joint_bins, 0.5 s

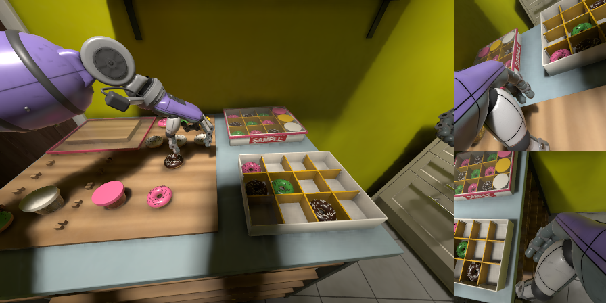R joints 132 84 -65 75 -63 111 -149, 411 -440 181, -41 68 -61, 81 -3 -59, 39, tips 15 20 124, 21 74 125, 4 74 125, -12 75 122. L joints 134 45 -86 101 105 -62 -14, 541 65 79, 0 0 -100, -35 94 0, 66, tips 15 -6 125, 23 -87 126, 6 -87 125, -10 -40 66. Torso joints 236. Base. Camera 220 -6 326, 76 -5 -65, -7 -100 0

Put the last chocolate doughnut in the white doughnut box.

129 128 129 128 128 129 129 104 128 128 128 128 128 128 128 128 128 128 128 128 121 131 137 98 169 94 36 185 128 129 128 128 126 128 128 127 128 128 128 128 126 128 128 128
